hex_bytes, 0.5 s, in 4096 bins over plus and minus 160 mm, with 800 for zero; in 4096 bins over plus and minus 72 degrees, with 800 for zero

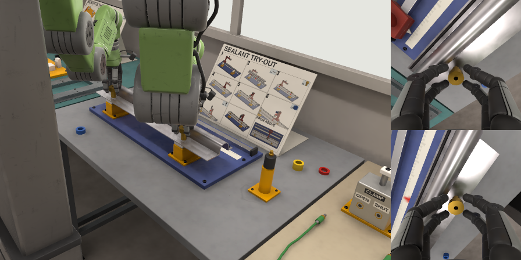R -8 565 1016, 0 100 -1, -25 -1 -97, 26, tips 18 -21 147, 18 21 147, -18 22 147, -18 -22 146. L -281 564 1307, 1 100 0, -1 0 -100, 27, tips 18 21 146, 18 -22 146, -18 -22 146, -18 22 147. Base. Camera 693, 2 49 87, 100 -5 0

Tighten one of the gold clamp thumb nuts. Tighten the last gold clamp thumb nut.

8078018018038024B9C9A8008008008008008008008008008008008007FE7F97F88018015C6C8F800800800800800800800800800800800800800800800
